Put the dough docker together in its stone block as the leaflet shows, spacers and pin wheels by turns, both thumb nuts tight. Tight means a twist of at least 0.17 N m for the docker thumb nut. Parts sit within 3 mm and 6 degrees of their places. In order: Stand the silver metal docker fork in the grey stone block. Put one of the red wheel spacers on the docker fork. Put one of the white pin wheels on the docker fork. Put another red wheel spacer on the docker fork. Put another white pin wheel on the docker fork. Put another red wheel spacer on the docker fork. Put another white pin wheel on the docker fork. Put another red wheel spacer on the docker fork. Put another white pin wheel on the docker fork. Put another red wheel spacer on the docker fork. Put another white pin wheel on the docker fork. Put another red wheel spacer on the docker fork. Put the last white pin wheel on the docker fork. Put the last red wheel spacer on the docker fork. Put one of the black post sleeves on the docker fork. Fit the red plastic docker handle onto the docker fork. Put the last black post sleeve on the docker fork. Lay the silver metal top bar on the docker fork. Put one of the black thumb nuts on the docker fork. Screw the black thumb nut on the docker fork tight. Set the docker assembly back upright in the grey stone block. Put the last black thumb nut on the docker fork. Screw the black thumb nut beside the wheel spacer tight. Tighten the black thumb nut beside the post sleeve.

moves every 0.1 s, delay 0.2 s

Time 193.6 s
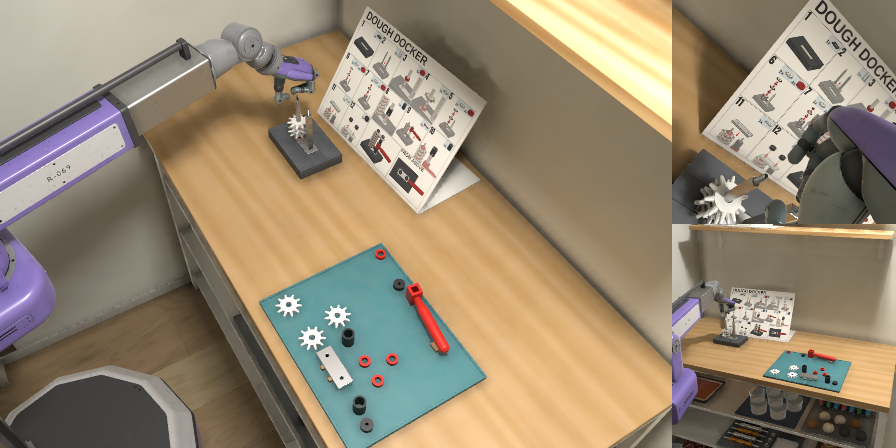C552 R475757540506600498588496548017t517522605i517573605m507536586r492531578l482532570e431710507

R513497457501509504500t500501500i500499500m500500501r499500500l500501501
R514499457501510503500i500501500
R513502456501510502500t500499500m500501502r500500501
R512505456500510501500
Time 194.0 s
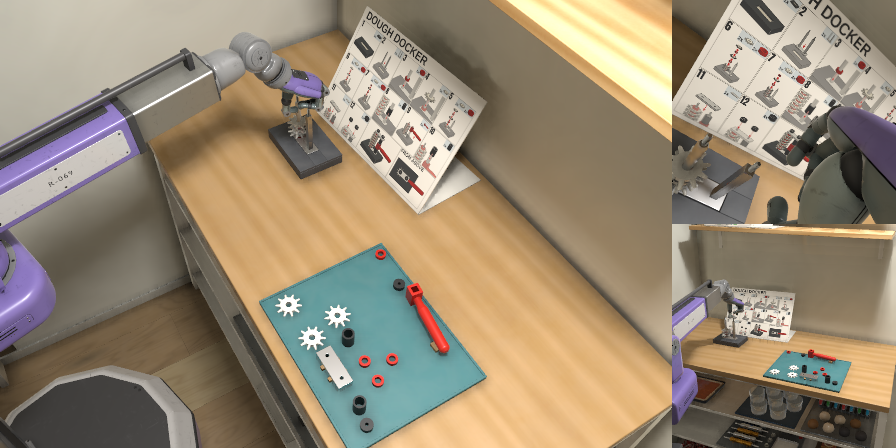C552 R480756524501600499593500537014t517524604i517571605m506535586r491531577l482532569e435707496

R512507457500510500500
R513508457499510499500
R512508457499509499500
R511507457499509500500
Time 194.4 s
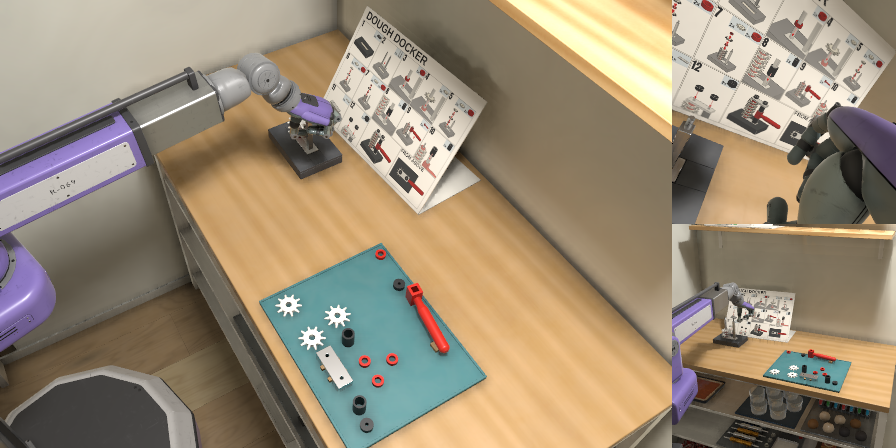C552 R486758506499600500597500523016t517523604i517573605m506536587r491531578l482533571e438709483

R512507457500510500500
R513506458500510500500
R514507458500510500500
R513508458499510500500
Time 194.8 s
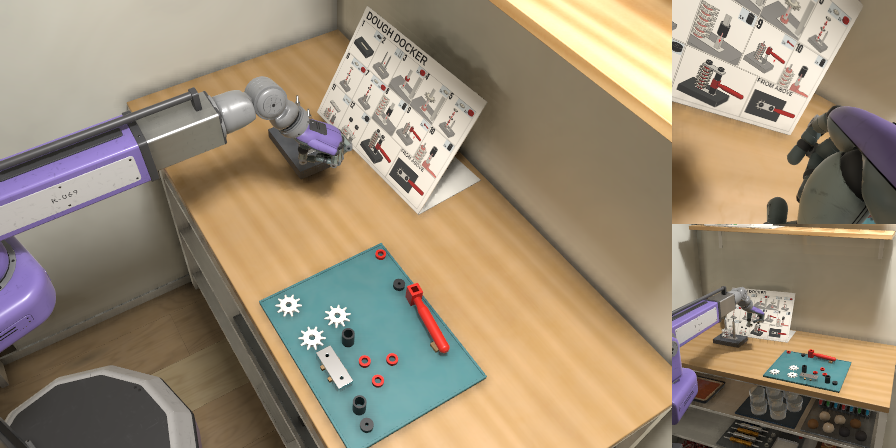C552 R491762489500600500600500510016t517523604i517573605m506536587r491531578l482533571e441712472

R513508458499510500500
R513507457499510500500
R513506456500510499500
R513506456500509499500
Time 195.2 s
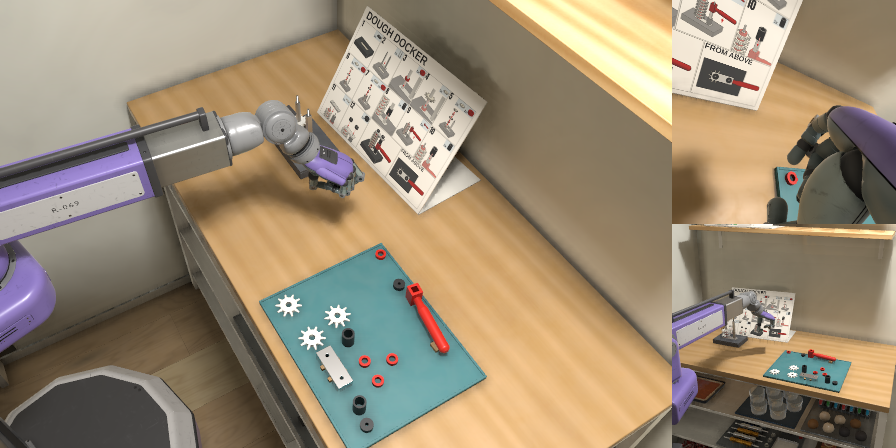C552 R497765472499600500600501496016t517523604i517573605m506536587r491531578l482533571e446715461

R512506458499509500500
R513507458499510500500
R512507458499510500500
R512507457500510500500
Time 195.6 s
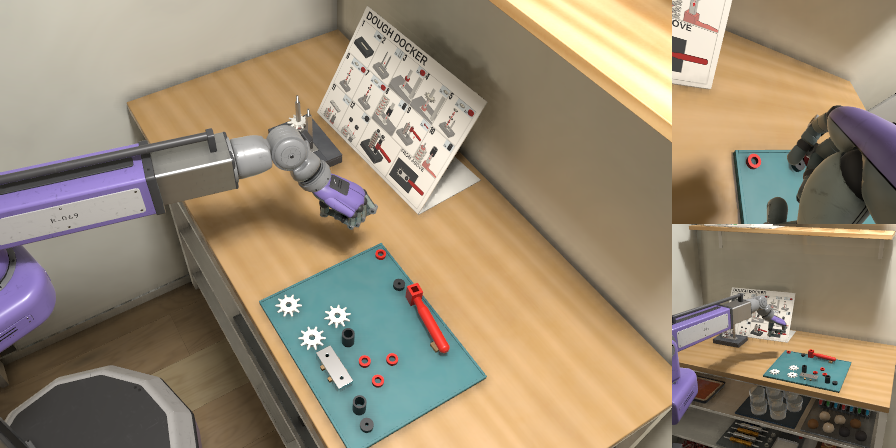C552 R503768455499600500599501483016t517523604i517573605m506536587r491531578l482533571e450717450

R512507458500510500500
R513507458499510500500
R513507458499509500500
R513507458499510499500
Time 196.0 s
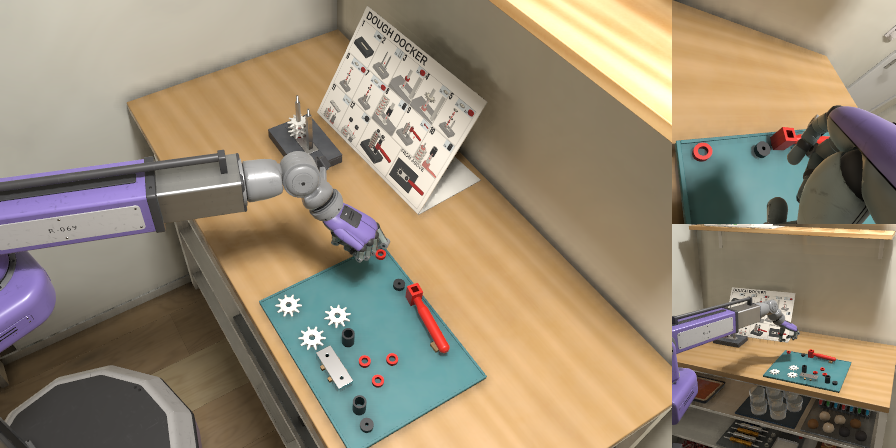C552 R508771438499600501595501469016t517523604i517573605m506536587r491531578l482533571e456720439

R513507458500510499500
R513507458500510500500
R513507457499510500500
R513508459499509500500
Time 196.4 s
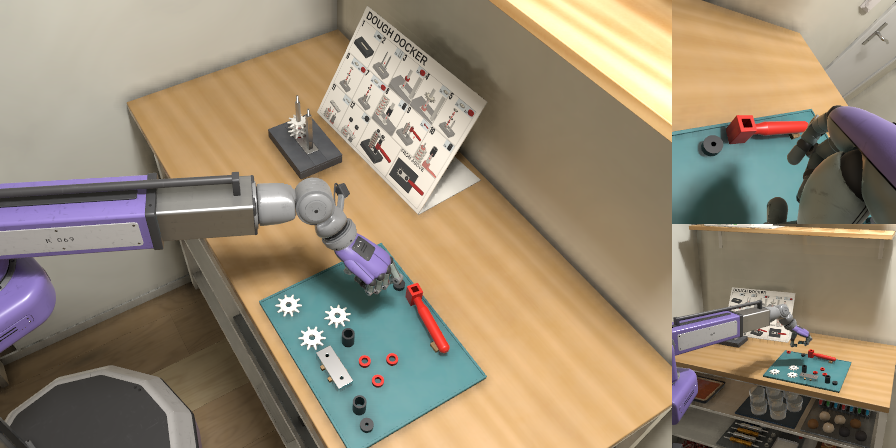C552 R514774421500600501590501456016t517523604i517573605m506536587r491531578l482533571e462722428

R512508461499509500500
R511509464500508500500
R508512469500506499500
R506516475499503499500
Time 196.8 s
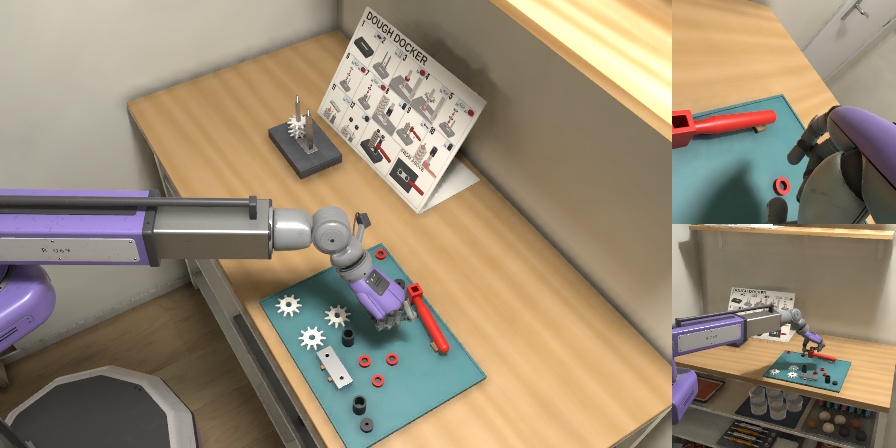C552 R520778405499600500584501445016t517523604i517573605m506536587r491531578l482533571e469725417

R505518480
R504519484
R502519488
R500516494500500500500
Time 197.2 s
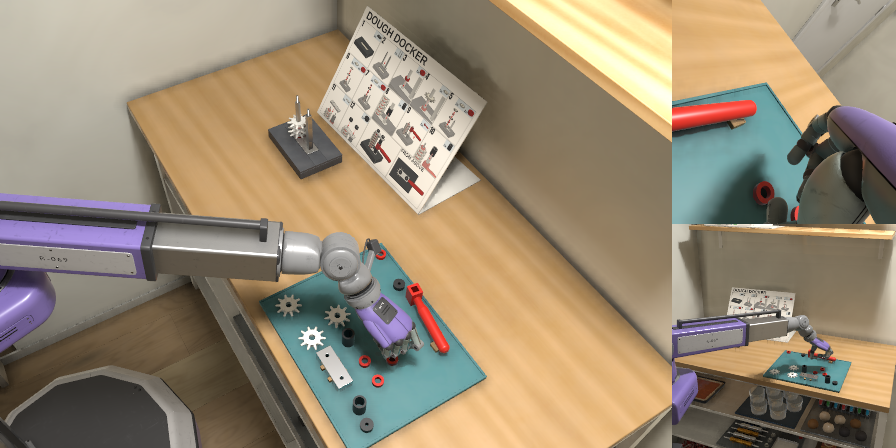C552 R523785395500600500581500442016t517523604i517573605m506536587r491531578l482533571e473731409

R499515498
R500513500
R500508501
hold
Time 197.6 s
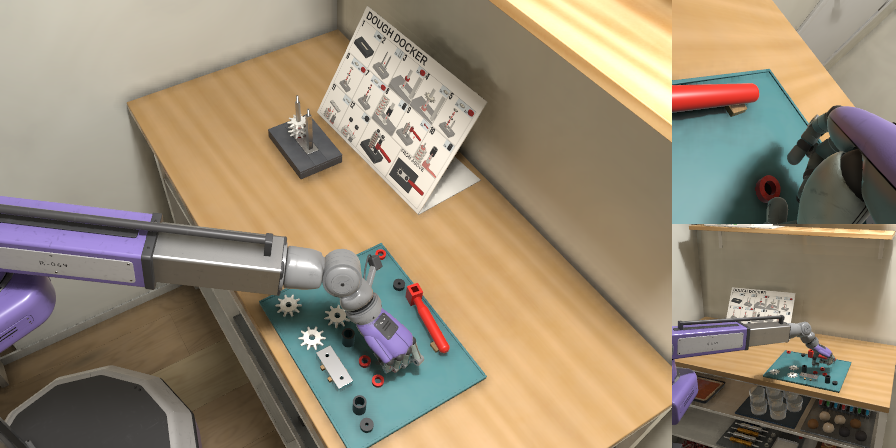C552 R524792392499600500581501442016t517523604i517573605m506536587r491531578l482533571e474737406

hold
R499499500
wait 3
R499499501
hold
hold
